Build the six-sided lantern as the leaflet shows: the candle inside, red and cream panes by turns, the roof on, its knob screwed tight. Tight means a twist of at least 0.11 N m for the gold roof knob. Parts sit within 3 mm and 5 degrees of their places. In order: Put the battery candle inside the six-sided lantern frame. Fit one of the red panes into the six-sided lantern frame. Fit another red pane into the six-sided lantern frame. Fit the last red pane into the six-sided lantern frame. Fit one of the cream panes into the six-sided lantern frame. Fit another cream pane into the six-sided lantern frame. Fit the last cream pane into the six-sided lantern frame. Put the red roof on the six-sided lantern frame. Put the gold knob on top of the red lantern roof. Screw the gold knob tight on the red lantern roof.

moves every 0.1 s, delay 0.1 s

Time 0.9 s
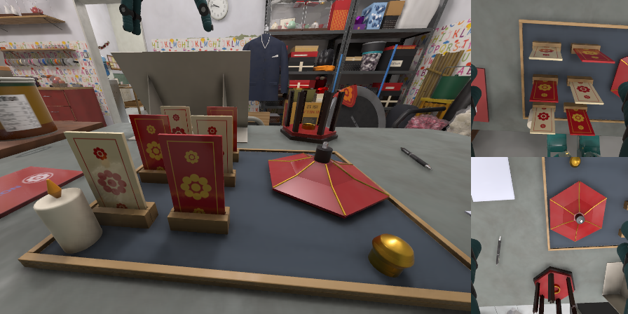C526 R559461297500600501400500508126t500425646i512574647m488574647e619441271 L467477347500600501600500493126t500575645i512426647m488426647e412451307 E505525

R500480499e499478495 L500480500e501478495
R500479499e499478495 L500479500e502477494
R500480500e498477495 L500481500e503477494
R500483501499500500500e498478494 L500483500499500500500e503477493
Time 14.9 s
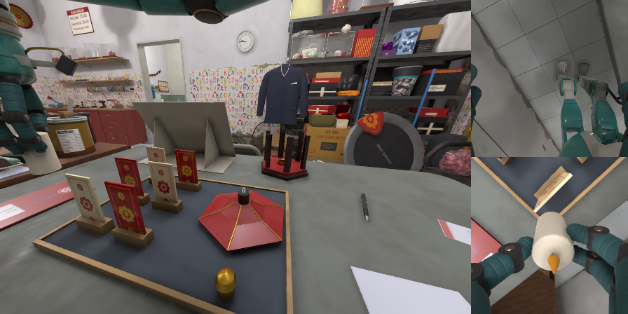C521 R419517312499600500553501415027t500479645i512523646m488523647e493464318 L403488238500600500569500572126t500575645i512426647m488426647e391448167 E454520

R543489526500501500500
R546497526500502500500
R547499527
R546498529499502499500
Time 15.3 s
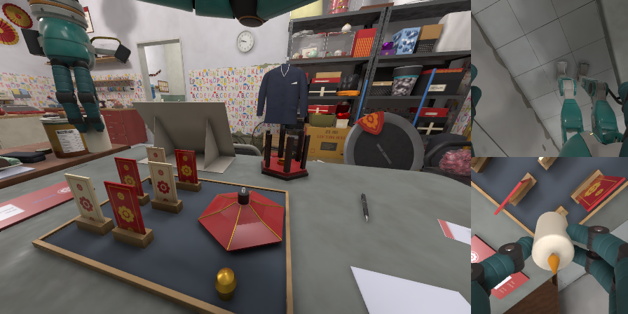C521 R438512323499600501551501414027t500479645i512523646m488523647e509461330 L403488238500600500569500572126t500575645i512426647m488426647e391448166 E454520

R546499529
R546501528500501499500
R546501529500502500500
R546501530
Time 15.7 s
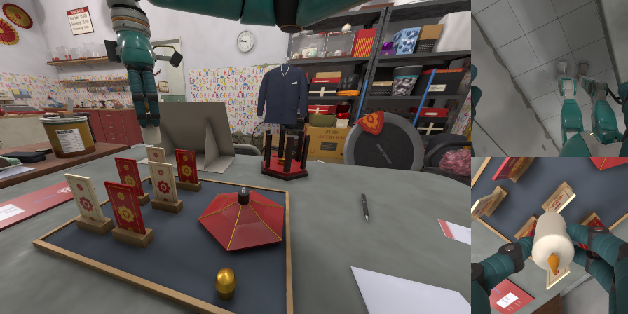C521 R457512336500600500550501413027t500479645i512523646m488523647e529460338 L403488238500600500569500572126t500575645i512426647m488426647e391448166 E454520

R546500530500502499500
R546500529
R545500529500501500500
R545500529500502500500
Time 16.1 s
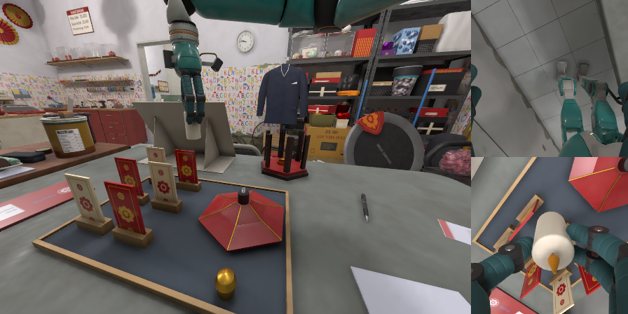C521 R477512349500600500547500412027t500479645i512523646m488523647e549460341 L403488238500600500569500572126t500575645i512426647m488426647e391448166 E454520

R546500529
R546500529500501499500e535492493
R546500529500502499500e534491491
R546500528500502500500
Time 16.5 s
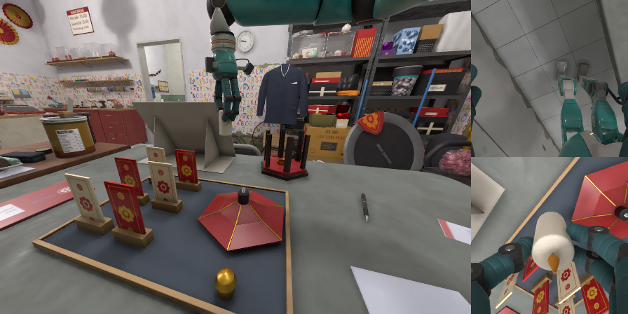C521 R497512361500600500545500411027t500479645i512523646m488523647e566457339 L403488238500600500569500572126t500575645i512426647m488426647e391448166 E454520

R545500528500502500500
R545500529
R545501528500501500500
R546503528500502500500
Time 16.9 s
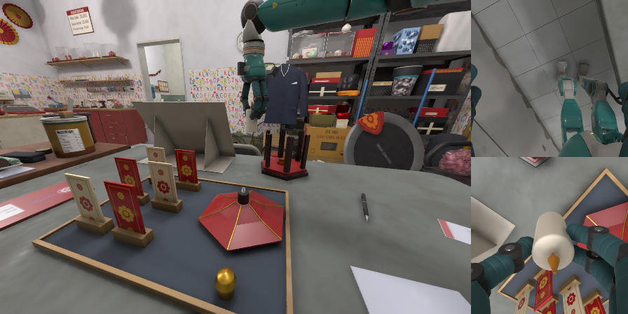C521 R516512374500600500543500410027t500479645i512523646m488523647e578455335 L403488238500600500569500572126t500575645i512426647m488426647e391448166 E454520

R546503527
R546502526501502499500
R544501526
R541501526500501500500
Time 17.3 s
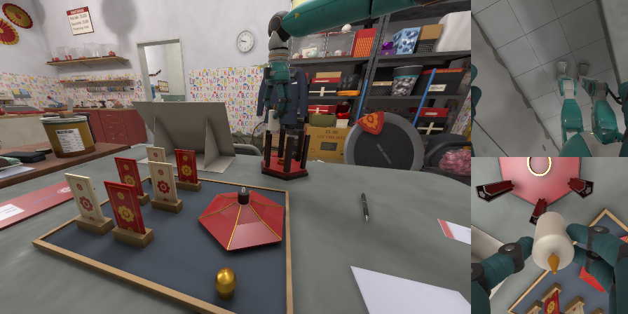C521 R536514385500600500541500409027t500479645i512523646m488523647e586453331 L403488238500600500569500572126t500575645i512426647m488426647e391448166 E454520

R532501521500501500500
R521501515
R510500507
R503500502
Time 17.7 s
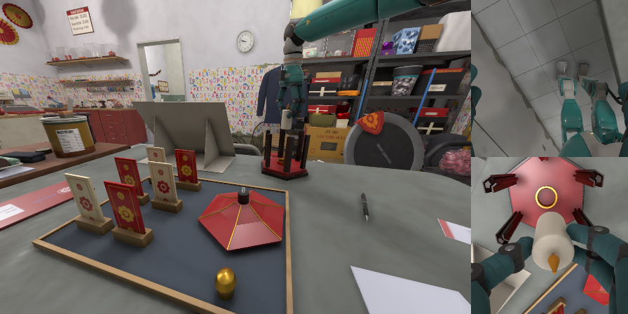C521 R548514394500600500540500408027t500479645i512523646m488523647e588454330 L403488238500600500569500572126t500575645i512426647m488426647e391448166 E454520

hold
hold
R501508505499501499500
R502518510
R501531510499500499500
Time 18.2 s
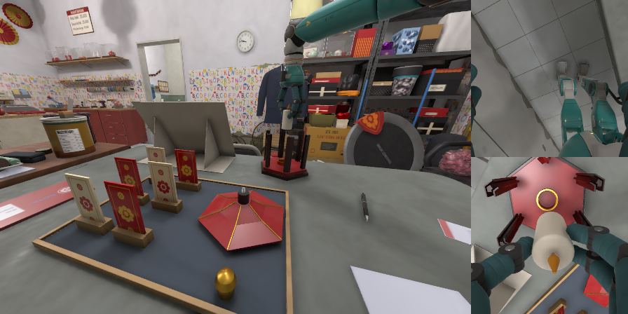C521 R549515394500600500539500408027t500479645i512523646m488523647e587454331 L403488238500600500569500572126t500575645i512426647m488426647e391448167 E454520

R500540507
R500544504e493512507
R501543503500500500500e493511505
R501535500
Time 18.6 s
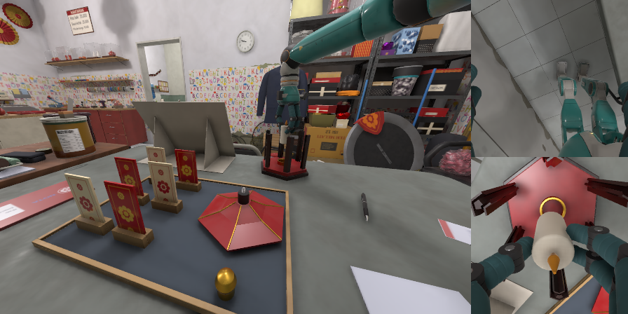C521 R549531398502600499539498408027t500479645i512523646m488523647e583460334 L403488238500600500569500572126t500575645i512426647m488426647e391448166 E454520

R502526498
R501512499
hold
R500500500
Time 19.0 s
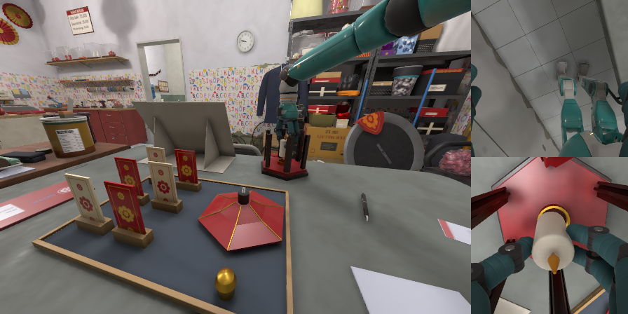C521 R549542397501600498539498408027t500479645i512523646m488523647e582463335 L403488238500600500569500572126t500575645i512426647m488426647e391448166 E454520

hold
hold
R500503498
R500506496499500501500
R500508497
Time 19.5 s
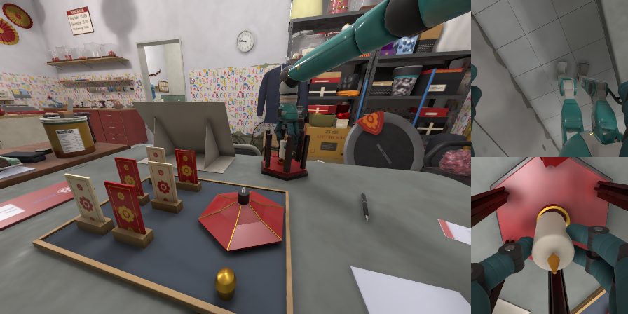C521 R549543397501600498539498408027t500479645i512523646m488523647e582464335 L403488238500600500569500572126t500575645i512426647m488426647e391448166 E454520

R500508499
R500508499
R500508499t500512496i500488496m500488496
R499509499
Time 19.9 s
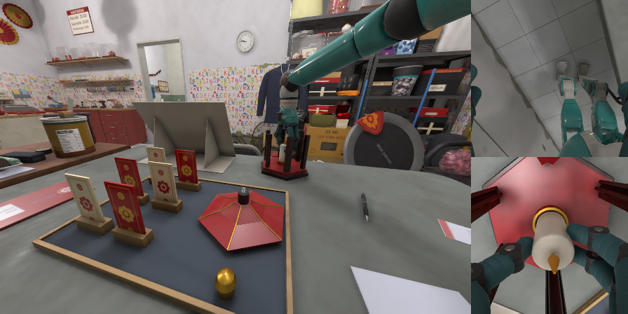C521 R549547396501600498539498408027t500479645i512523646m488523647e582465335 L403488238500600500569500572126t500575645i512426647m488426647e391448166 E454520

R500509499
R500506499
hold
hold
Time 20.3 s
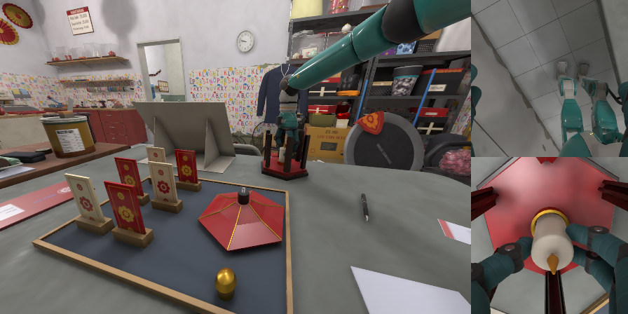C521 R549550396501600498539498408027t500478645i512523646m488523646e582466335 L403488238500600500569500572126t500575645i512426647m488426647e391448166 E454520

hold
Rt500506499i500495499m500495499
Rt500501500i500500501m500499500
Rt500499500i500502500m500502500
R500500500t500498500i500503500m500503500
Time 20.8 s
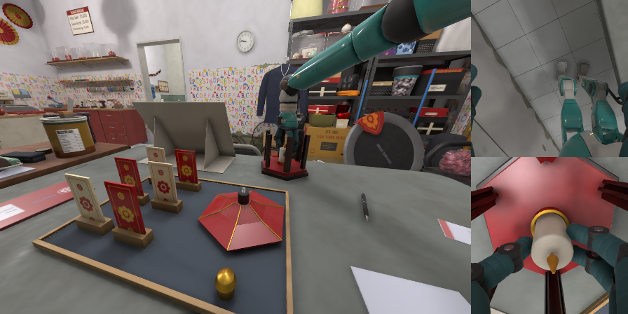C521 R549550396501600498539498408030t500477646i512524647m488524647e582466335 L403488238500600500569500572126t500575645i512426647m488426647e391448166 E454520

Rt500497499i500504499m500504499
Rt500491500i500507500m500507500
Rt500491500i500507500m500507500
hold
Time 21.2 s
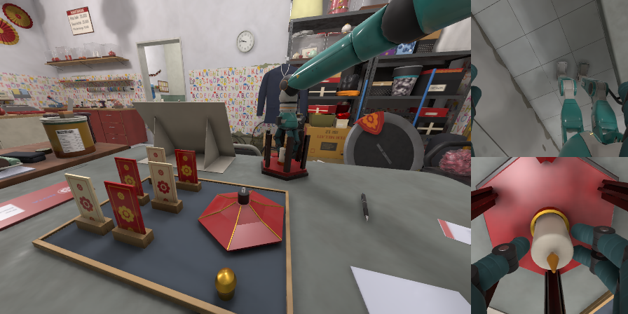C521 R549550396501600498539498408041t500471646i512529646m488529646e582466335 L403488238500600500569500572126t500575645i512426647m488426647e391448166 E454520

hold
hold
R500495500
R499486500
R499473500
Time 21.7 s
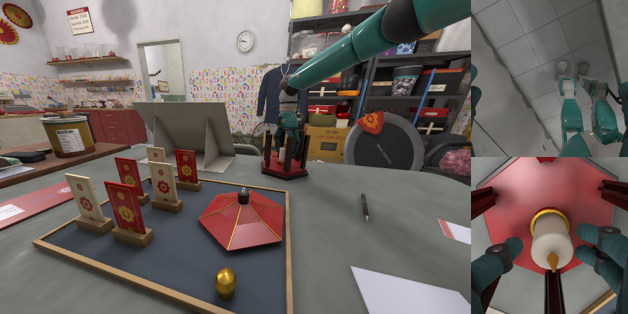C521 R549549396501600498539498408049t500466646i512533646m488532646e582466335 L403488238500600500569500572126t500575645i512426647m488426647e391448166 E454520

R500462500
R501454500
R500452500
R491459495500502500500
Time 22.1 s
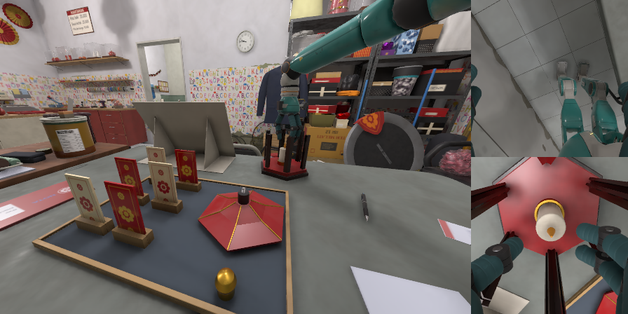C521 R549534396500600498539498408049t500466646i512533646m488532646e584460333 L403488238500600500569500572126t500575645i512426647m488426647e391448166 E454520

R475470487500506500500
R462482481500508500500
R455492478500510500500
R453499477500511500500
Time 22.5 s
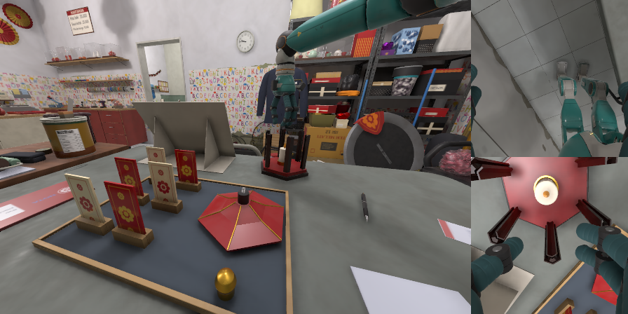C521 R540520391500600498533498406049t500466646i512533646m488532646e584456332 L403488238500600500569500572126t500575645i512426647m488426647e391448167 E454520

R453501478500512500500
R452501479500512500500e479503510
R450501478500512500500e475503510
R450501478500511500500e474504509
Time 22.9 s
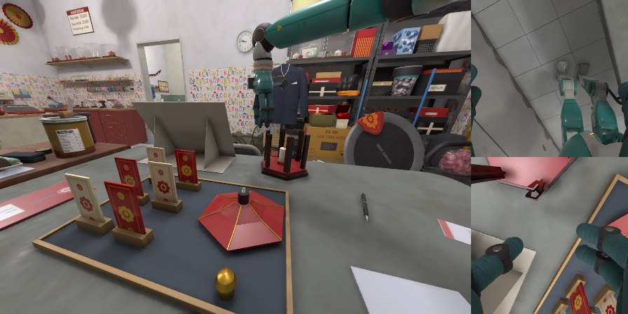C521 R520520382500600499516499401049t500466646i512533646m488532646e578458335 L403488238500600500569500572126t500575645i512426647m488426647e391448167 E454520

R452503478500511500500
R452504478500511501500
R453507478500512501500
R454507478500512500500
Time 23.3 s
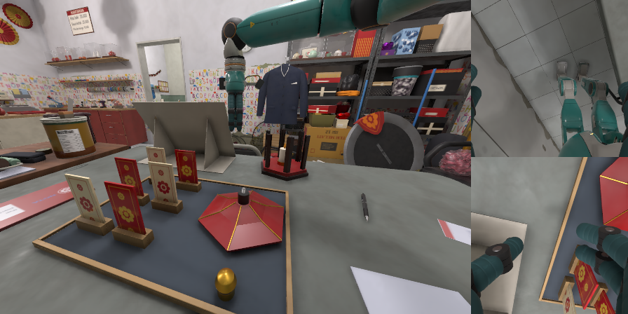C521 R499521372500600499500499400049t500466646i512533646m488532646e566460339 L403488238500600500569500572126t500575645i512426647m488426647e391448166 E454520

R455507478500511500500
R454508479500511500500
R454510480501511500500
R459510482501509500500
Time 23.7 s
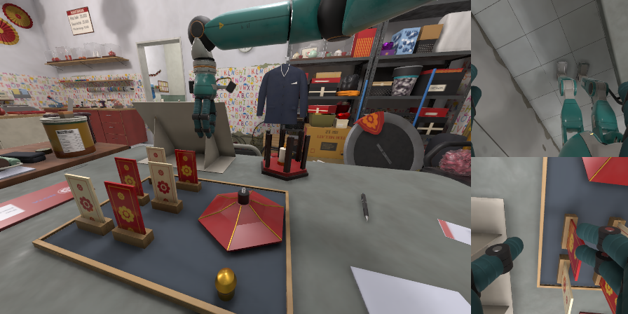C521 R479525363500600499482499402049t500466646i512533646m488532646e551464341 L403488238500600500569500572126t500575645i512426647m488426647e391448167 E454520

R470508486500506500500
R483504492500504501500
R493502496
hold
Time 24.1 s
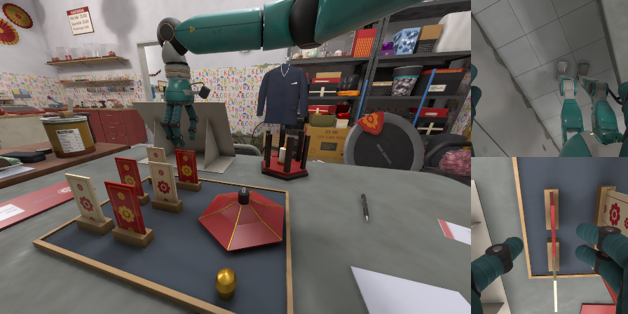C521 R466528356500600500472500404049t500466646i512533646m488532646e539467341 L403488238500600500569500572126t500575645i512426647m488426647e391448167 E454520

R500500500
hold
R500503500t500509500i500492500m500492500
R499510498t500512500i500488500m500488500
R499519497t500512500i500488500m500488500
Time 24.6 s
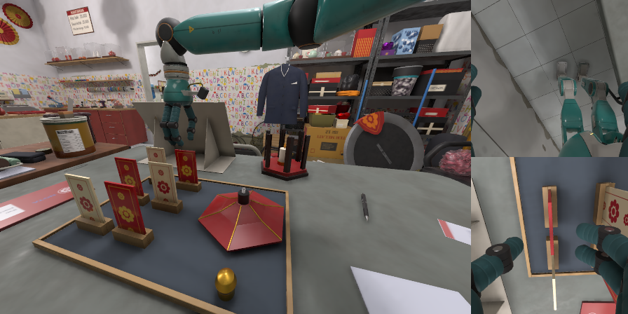C521 R465528356499600500472500404046t500468646i512531646m488531646e539467341 L403488238500600500569500572126t500575645i512426647m488426647e391448166 E454520

R498525498500500499500t500502499i500499500m500499500e496508500
R498525499t500507498i500495499m500496499e496508499
R498518499t500501500i500499500m500499500
R500511499t500506499i500495499m500495499
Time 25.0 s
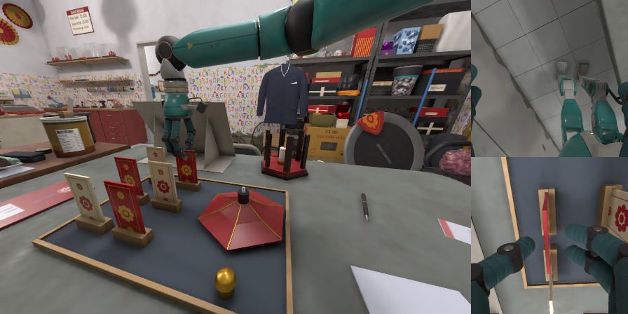C521 R464537355501600500472500404027t500478645i512522646m488522646e537470341 L403488238500600500569500572126t500575645i512426647m488426647e391448167 E454520

Rt500508497i500493498m500493498
Rt500500501i500500501m500501500
Rt500502500i500498500m500498500
Rt500496502i500501501m500501502
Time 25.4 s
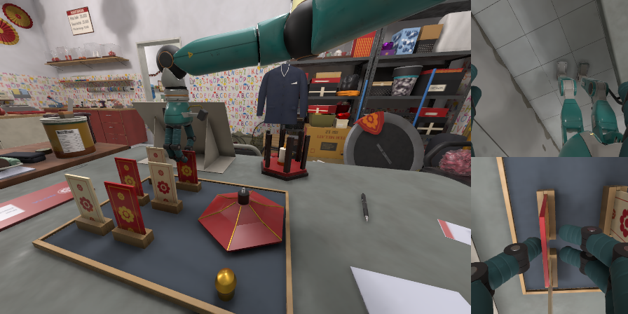C521 R465541355500600500472500404014t500485643i512517645m488517645e537472340 L403488238500600500569500572126t500575645i512426647m488426647e391448166 E454520

Rt500501500i500498500m500499501
Rt500502501i500496501m500497501
Rm500495500
Rt500503501i500495500m500495500
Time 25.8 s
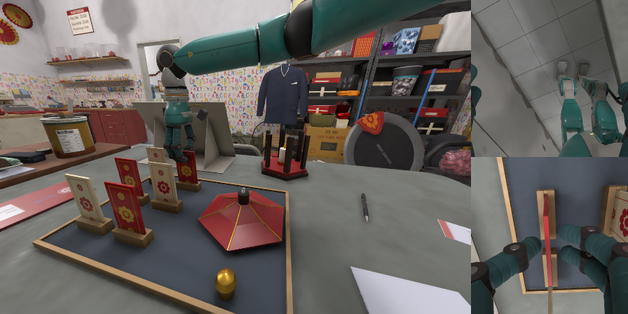C521 R465541355500600500472500404015t500484645i512516646m488517647e537472340 L403488238500600500569500572126t500575645i512426647m488426647e391448166 E454520

Rt500504500i500494500m500495500
Rt500505500i500494500m500495500
Rt500505500i500495500m500495500
Rt500505500i500494500m500495500
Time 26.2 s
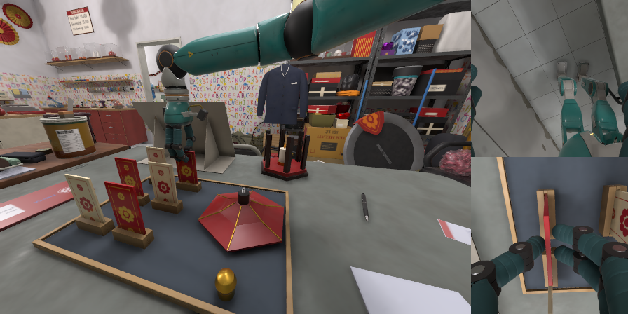C521 R465541355500600500472500404005t500489645i512510647m488511647e537472340 L403488238500600500569500572126t500575645i512426647m488426647e391448166 E454520

Rt500499500i500499500m500495500
Rt500505497i500495497m500496498
Rt500512494i500491495m500493496
Rt500518491i500488494m500490494
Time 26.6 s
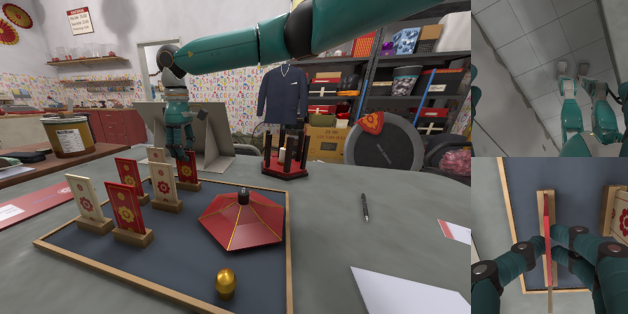C521 R465541355500600500472500404000t500490646i512507647m488507647e537472340 L403488238500600500569500572126t500575645i512426647m488426647e391448166 E454520

hold
Rt500515492m500489495
R500495500
R500486501
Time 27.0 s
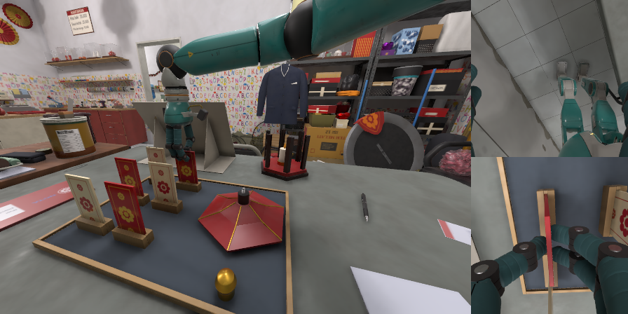C521 R465541355500600500472500404000t500492645i512507646m488507646e537472340 L403488238500600500569500572126t500575645i512426647m488426647e391448166 E454520

R500473501
R501461500
R501452500
R502448500
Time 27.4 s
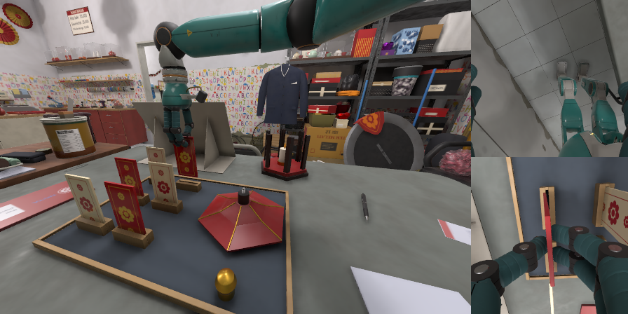C521 R465527355500600500472500404000t500492645i512507646m488507646e538467340 L403488238500600500569500572126t500575645i512426647m488426647e391448166 E454520

R504449501500499500500
R509451503500498500500
R519457508500496500500
R531469514500493500500
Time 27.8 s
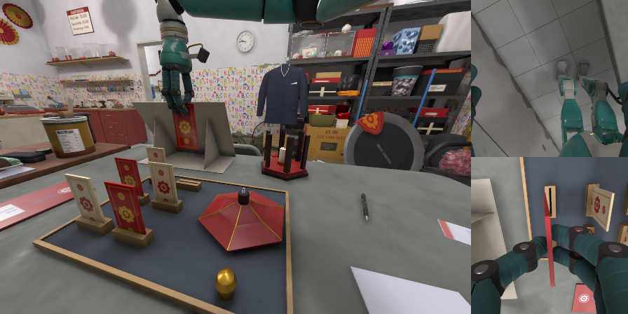C521 R468506356500600500474500403000t500492645i512507646m488507646e539458340 L403488238500600500569500572126t500575645i512426647m488426647e391448166 E454520

R541482520500490499500
R546493523500489499500
R547498526500489500500
R545499528500489500500
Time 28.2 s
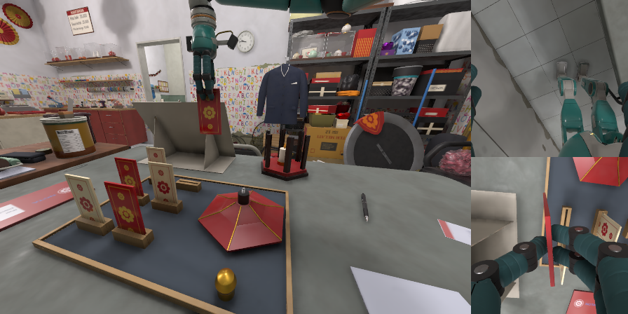C521 R485499365500600500488500401000t500492645i512507646m488507646e552454340 L403488238500600500569500572126t500575645i512426647m488426647e391448166 E454520

R544499531500489500500
R543498533500489500500
R542498534500489499500e519496495
R541499535500489499500
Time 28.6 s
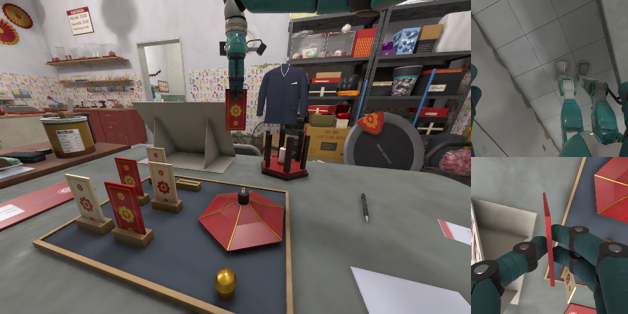C521 R504498378500600500505500400000t500492645i512507646m488507646e565454338 L403488238500600500569500572126t500575645i512426647m488426647e391448166 E454520

R541500536501489500500
R542502537501489500500
R542501537500489500500
R540500536500489499500
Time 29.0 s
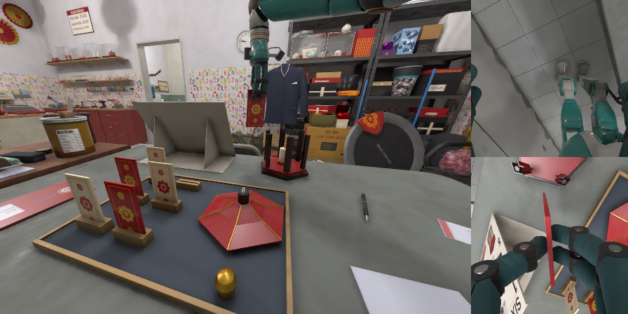C521 R522498394500600500521500402000t500492645i512507646m488507646e569453337 L403488238500600500569500572126t500575645i512426647m488426647e391448166 E454520

R536499534501490499500
R531499532502490500500
R527499528502491500500
R521499522504493499500
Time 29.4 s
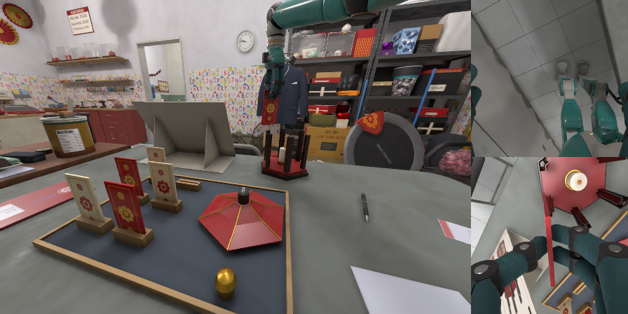C521 R537498409499600500535501406000t500492645i512507646m488507646e563455339 L403488238500600500569500572126t500575645i512426647m488426647e391448166 E454520

R514499515505496499500
R507499508504498500500
hold
hold
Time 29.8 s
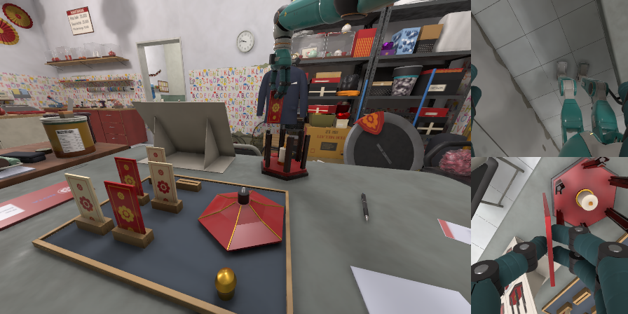C521 R542498414499600505540505408000t500492645i512507646m488507646e559455340 L403488238500600500569500572126t500575645i512426647m488426647e391448166 E454520

hold
hold
R501504495498501499500
R503508490496502499500
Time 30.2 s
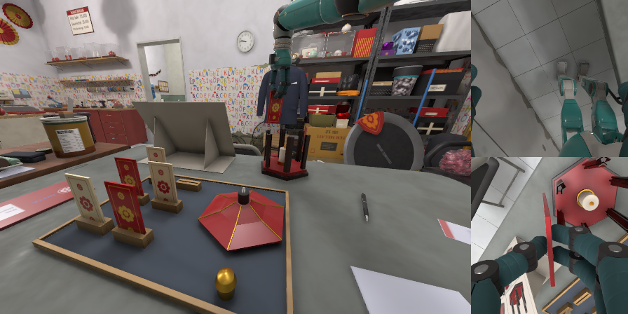C521 R542498414499600505540505408000t500492645i512507646m488507646e559455339 L403488238500600500569500572126t500575645i512426647m488426647e391448166 E454520

R503510490496502499500
R502510493
R500511496499500500500
R500510498499500500500
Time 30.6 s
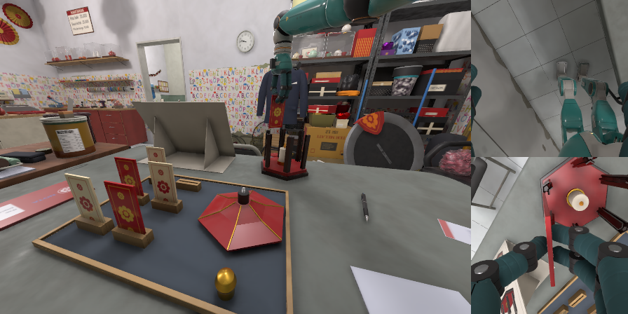C521 R543502410501600501538501407000t500492645i512507646m488507646e564456339 L403488238500600500569500572126t500575645i512426647m488426647e391448166 E454520

R498511501
R497513503
R497518503
R498523503
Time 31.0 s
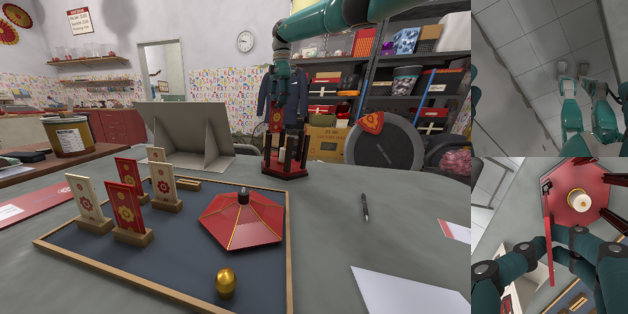C521 R542508411501600500538500407000t500492645i512507646m488508646e564459339 L403488238500600500569500572126t500575645i512426647m488426647e391448166 E454520

R499527502
R500530502
R499532501
R498532500
